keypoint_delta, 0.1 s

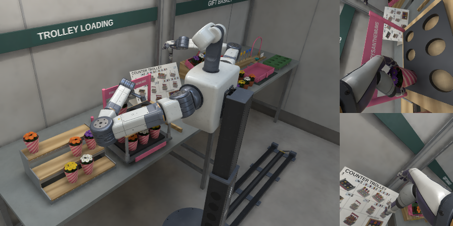R 22 707 1908, -20 91 37, -43 -43 80, 96, tips 15 -12 123, 21 106 124, 4 106 125, -13 107 122, -28 104 102. L -223 824 1361, -41 91 9, -20 0 -98, 62, tips 15 -7 124, 24 -83 125, 6 -85 125, -10 -43 56, -22 -42 51. Base. Camera 1132, 3 53 85, 100 -6 0

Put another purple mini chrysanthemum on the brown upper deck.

R500500500 L501503500503500515497500485t500485499i499507500m500508499r500500500l500500500 B500500500
